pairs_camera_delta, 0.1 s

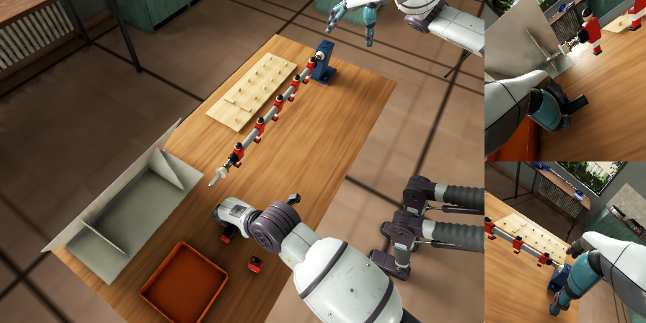R 366 -434 938, -1 54 84, -82 -48 30, 119, tips 21 -14 152, 30 130 154, 6 130 155. L -17 184 803, -1 53 85, 83 48 -29, 26, tips 22 -39 153, 30 -85 154, 6 -85 154. Camera 1619, 1 -54 -84

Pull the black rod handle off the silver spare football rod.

R: position x=+0 y=+0 z=+0 | L: position x=+0 y=+8 z=+12 rotation rx=+0.0 ry=+0.3 rz=+0.0 grip=-15 thumb thumb_x=+2 thumb_y=-24 thumb_z=-9 index index_x=+0 index_y=+16 index_z=-5 middle middle_x=+0 middle_y=+9 middle_z=-3
